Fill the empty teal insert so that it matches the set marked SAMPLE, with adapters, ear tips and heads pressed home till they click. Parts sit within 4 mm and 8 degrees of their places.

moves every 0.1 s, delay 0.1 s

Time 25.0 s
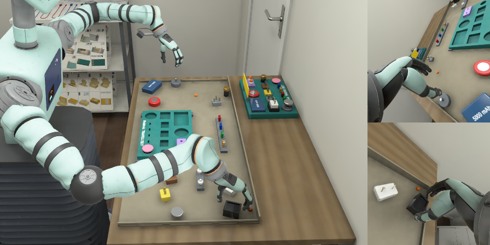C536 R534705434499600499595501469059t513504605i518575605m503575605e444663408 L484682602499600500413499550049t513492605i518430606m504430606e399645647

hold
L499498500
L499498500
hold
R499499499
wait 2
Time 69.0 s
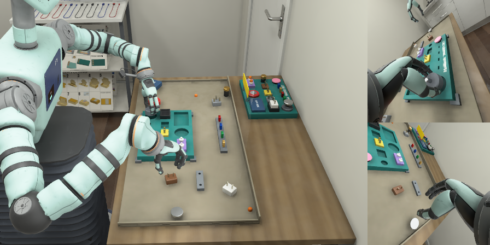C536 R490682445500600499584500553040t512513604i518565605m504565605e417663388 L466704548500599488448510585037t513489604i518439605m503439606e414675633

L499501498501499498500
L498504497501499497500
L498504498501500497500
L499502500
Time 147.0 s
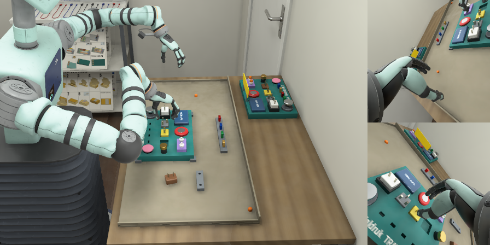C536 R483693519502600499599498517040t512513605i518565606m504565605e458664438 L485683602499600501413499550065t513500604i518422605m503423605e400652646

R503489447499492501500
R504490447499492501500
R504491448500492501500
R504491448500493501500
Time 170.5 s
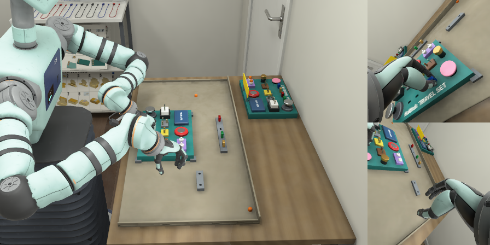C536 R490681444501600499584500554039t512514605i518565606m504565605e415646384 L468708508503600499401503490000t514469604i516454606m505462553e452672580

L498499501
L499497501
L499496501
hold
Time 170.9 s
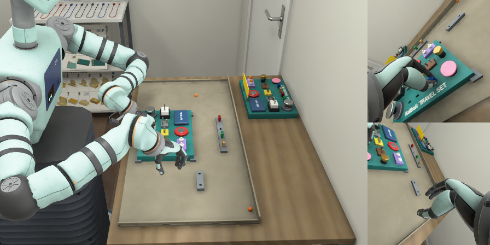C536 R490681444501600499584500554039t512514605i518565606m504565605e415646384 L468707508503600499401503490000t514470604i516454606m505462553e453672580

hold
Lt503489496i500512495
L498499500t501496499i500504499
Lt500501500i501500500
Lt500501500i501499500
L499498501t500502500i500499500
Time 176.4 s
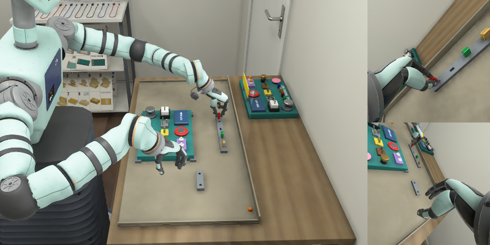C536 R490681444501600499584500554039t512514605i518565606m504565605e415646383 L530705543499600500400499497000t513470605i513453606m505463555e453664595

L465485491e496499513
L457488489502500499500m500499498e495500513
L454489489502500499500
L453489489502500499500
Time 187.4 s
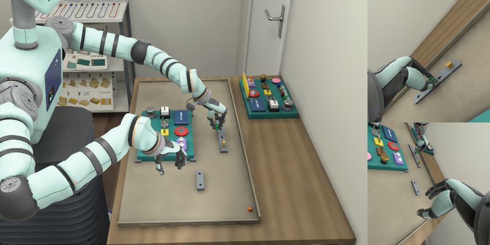C536 R490681444501600499584500554039t512514605i518565606m504565605e415646383 L524701520499600498400499496000t512470604i514454606m506463554e457660583

L453490514499501503500
L453491514499501503500
L452491514499500503500e492498528
L452490514499500503500
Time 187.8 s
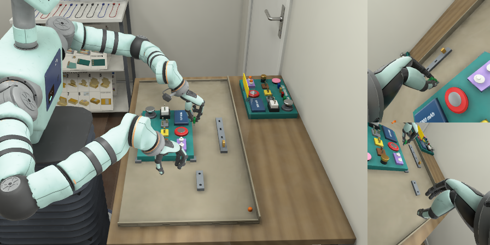C536 R490681444501600499584500554039t512514605i518565606m504565605e415646383 L503697526496600495400496497000t512470604i514454606m506462553e453661597

L452490513498500503500
L452490512498500504500
L451491513
L452492514499500503500
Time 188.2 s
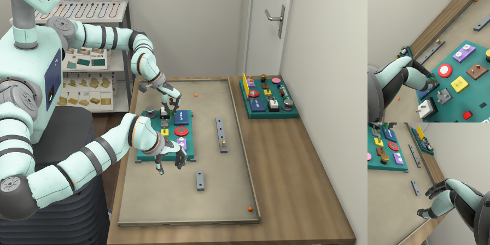C536 R490681444501600499584500554039t512514605i518565606m504565605e415646383 L482694531494600493400493497000t512470604i514454606m506462553e449658608

L458497512499500503500
L468504509499500503500
L480513506
L490519503
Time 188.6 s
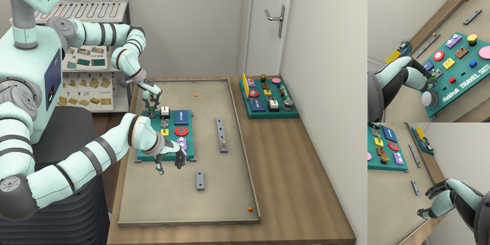C536 R490681444501600499584500554039t512514605i518565606m504565605e415646383 L468696535491599491400491498000t512470604i514454606m506462553e446658613

L496519502
L498516501
L499508501
L499501501
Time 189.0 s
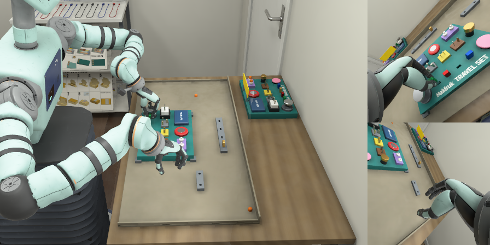C536 R490681444501600499584500554039t512514605i518565606m504565605e415646383 L468703535490599491401490498000t512470604i514454606m506462553e444663613

hold
hold
L498501500500497497500
L498503500500494495500
L498503500500495496500
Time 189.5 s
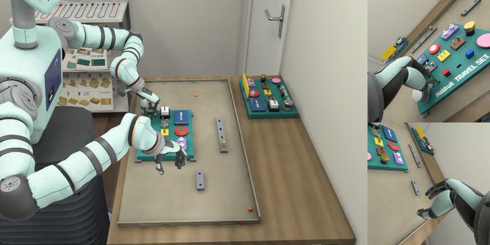C536 R490681444501600499584500554039t512514605i518565606m504565605e415646383 L468704535493599491400493494000t512470604i514454606m506462553e444665613

L499502500
L500501501
L500500502
L501499503
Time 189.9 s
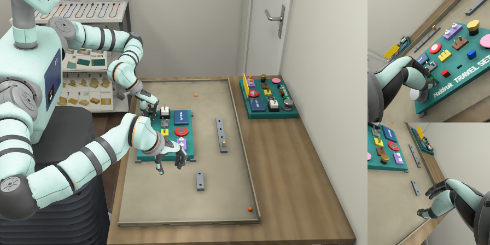C536 R490681444501600499584500554039t512514605i518565606m504565605e415646383 L468705535496599491400495491000t513470604i514454606m506462553e444666612

L501499502501500499500
L499499500503500497500
L497500498505500495500
L496500497506500495500
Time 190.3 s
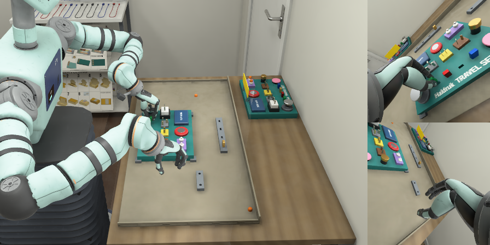C536 R490681444501600499584500554039t512514605i518565606m504565605e415646383 L468705535499600494400498491000t513470604i514454606m506462553e445666610

L496500497505500495500
hold
L498500500
hold
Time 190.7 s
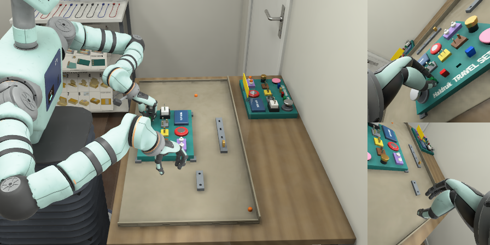C536 R490681444501600499584500554039t512514605i518565606m504565605e415646384 L468705534504600499400504491000t513470604i514454606m506462553e446666607

hold
hold
Lt503486495i502513495
Lt503485494i503514494
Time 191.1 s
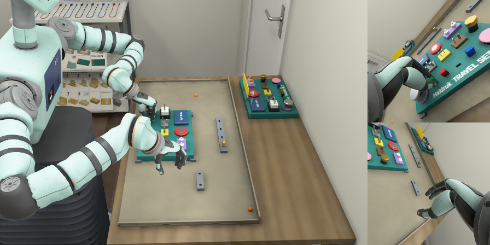C536 R490681444501600499584500554039t512514605i518565606m504565605e415646384 L467705534504600499400504491000t513470604i514454606m506462553e446666607

L498501502i503515494
L498502501
L499503501t502486495i500516493
L499504501
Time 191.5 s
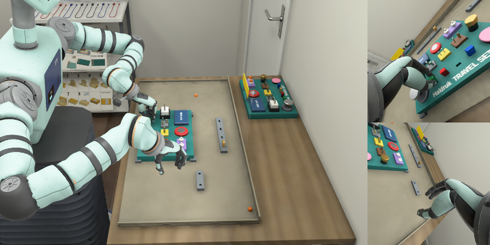C536 R490681444501600499584500554039t512514605i518565606m504565605e415646384 L467706534504600499400504491000t514469604i518454606m506462553e446667608

L499504500
L499506500
L499507501
L499507501
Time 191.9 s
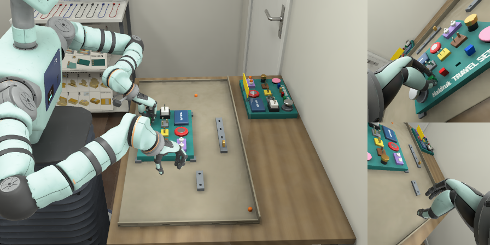C536 R490681444501600499584500554039t512514605i518565606m504565605e416646384 L467707534505600499400505491000t514469604i518454606m506462553e445667608

hold
hold
L499503501t503486495i498516493
L499501501
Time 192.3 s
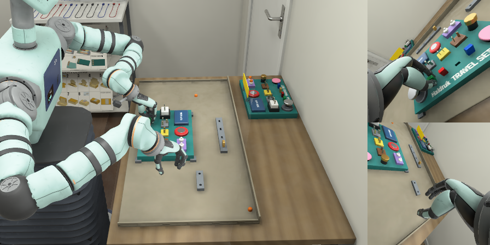C536 R490681444501600499584500554039t512514605i518565606m504565605e416646384 L467707534505600499400505491000t514469604i519454606m506462553e445668608

L499499500
L499498499i496517492
hold
hold
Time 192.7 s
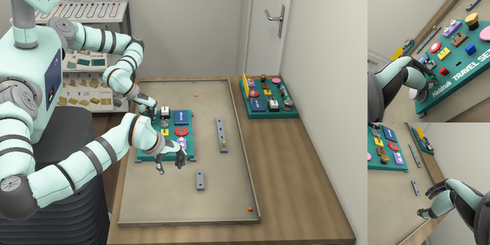C536 R490681444501600499584500554039t512514605i518565606m504565605e416646384 L467706534504600499400504491000t514470604i515454606m506462553e446667608

Lt505485495i501515494
Li502514495
hold
L499499502
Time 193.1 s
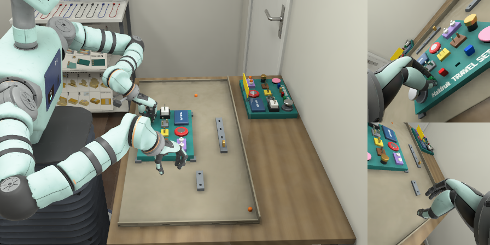C536 R490681444501600499584500554039t512514605i518565606m504565605e415646383 L467706534504600499400504491000t514470604i513454606m506462553e446667608

L499500502
L498502501
L498503501
L499504502
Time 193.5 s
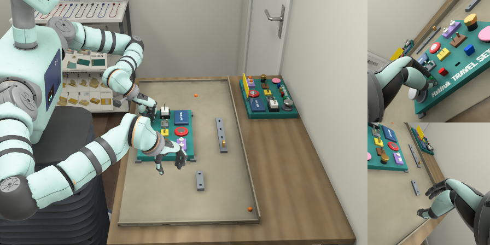C536 R490681444501600499584500554039t512514605i518565606m504565605e415646383 L467707534505600499400504492000t515470604i513454606m506462553e445668608

L499505503t504485495i503515494
L499505503
L498506502
L499506501t502486494i501516493
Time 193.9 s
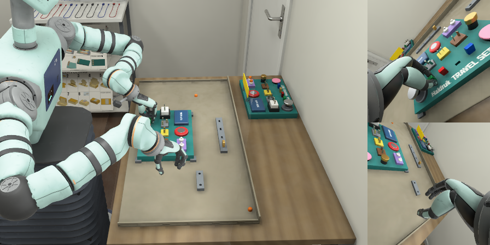C536 R490681444501600499584500554039t512514605i518565606m504565605e416646384 L467708535505600499400504491000t516469604i516453606m506462553e445668608

L500505500
hold
L499505501
hold
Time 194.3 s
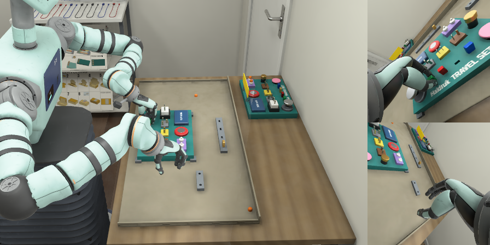C536 R490681444501600499584500554039t512514605i518565606m504565605e416646384 L467708535505600499400505491000t515470604i516454606m506462553e445668608

L499504500
L499502500
L499500500
L499498500
L498496500
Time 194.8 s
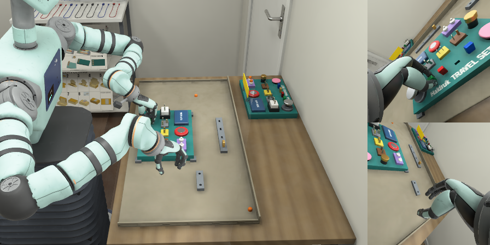C536 R490681444501600499584500554039t512514605i518565606m504565605e416646384 L467708535504600499400504491000t515470604i516454606m506462553e445668608

hold
L499497500
hold
hold
L499498501t502489497i500513495
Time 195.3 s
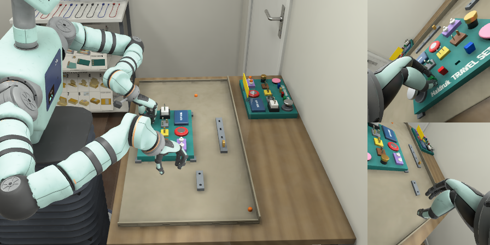C536 R490681444501600499584500554039t512514605i518565606m504565605e415646383 L467708535504600499400504491000t515470604i516454606m506462553e445668608

L499499501t501496499i500504499
Lt500501500i500499500
Li500499500
Lt500502500i500498500
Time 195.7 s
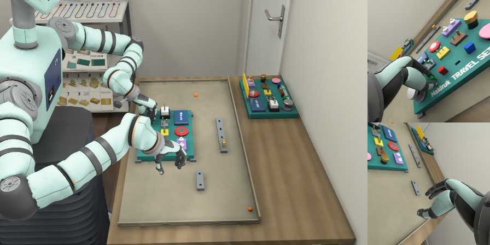C536 R490681444501600499584500554039t512514605i518565606m504565605e415646383 L467708535504600499400504491002t515472604i516452606m506462553e445668608

L499496501t500502500i500498500
L499489501t500506499i500493499m500500501
L501482500t499506500i499492499m500501505
L509479495t499503500i498494499m500502506
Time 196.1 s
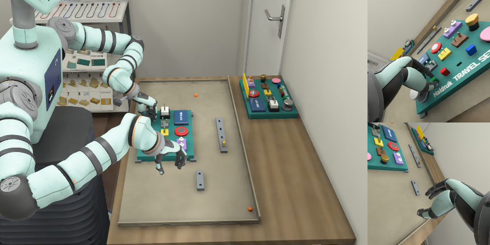C536 R490681444501600499584500554039t512514605i518565606m504565605e415646383 L468704535504600499400504491009t515477604i516447606m506463554e446666608

L519480490t498500501i497497500m500501506
L531487486500501501500m500500505
L540495483t499499500
L544499481500501501500
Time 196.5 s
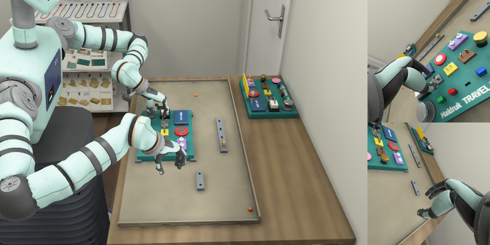C536 R490681444501600499584500554039t512514605i518565606m504565605e415646383 L481699529503600500400502492011t513477605i513444606m506464561e451662602

L545500481
L544501480499502500500
L544500479
L544501480499501500500
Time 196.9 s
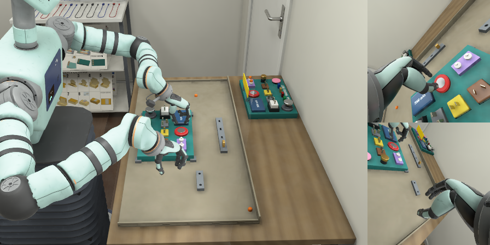C536 R490681444501600499584500554039t512514605i518565606m504565605e415646383 L501699520500600500400500494011t513477604i513444606m506463562e455662591

L545502481499501500500
L545501482
L544499482500501499500
L541500482500502499500
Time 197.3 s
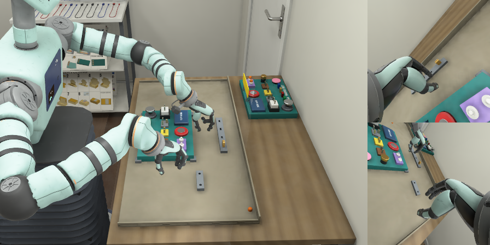C536 R490681444501600499584500554039t512514605i518565606m504565605e415646383 L521700511498600500400498495011t513477604i513444606m506463562e458659575

L536503484
L524506490499501499500
L513507495
L506504499
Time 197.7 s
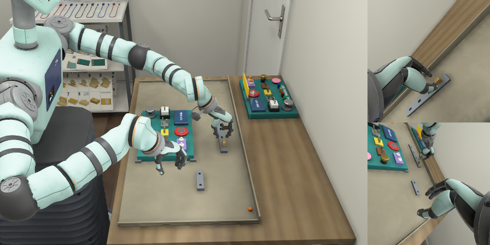C536 R490681444501600499584500554039t512514605i518565606m504565605e415646383 L533703506497600500400497497011t513477604i513444606m506463562e458656561

hold
hold
hold
L498504502
